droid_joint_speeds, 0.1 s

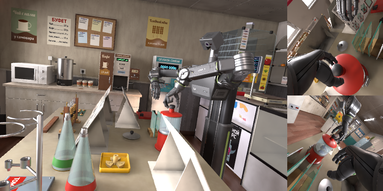R joints 79 59 -85 124 93 -41 -15, 431 -80 273, 8 20 -98, 26 94 21, 30, tips 13 18 104, 18 61 106, 4 60 105, -10 61 102, -23 62 92. L joints 120 51 -124 125 85 -51 37, 438 143 271, -17 13 -98, -77 60 22, 44, tips 12 -11 105, 20 -67 105, 5 -68 105, -8 -34 53, -18 -33 48. Torso joints 761. Base. Camera 1070 1095 508, -41 -90 -17, -91 40 11

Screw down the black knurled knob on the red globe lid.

[0.00, 0.00, 0.00, 0.00, 0.00, 0.00, 0.00, 0.63, 0.000, 0.000, 0.000, 0.000, 0.000, 0.000, 0.000, 0.000, 0.000, 0.000, 0.000, 0.000, 0.000, 0.000, 0.000, -0.02, -0.30, 0.08, 0.16, -0.42, -0.89, 2.42, 0.45, 0.000, 0.000, 0.000, 0.000, 0.000, 0.000, 0.000, 0.000, 0.000, 0.000, 0.001, 0.016, 0.000, 0.000, 0.000, 0.000, 0.000, 0.000, 0.00]
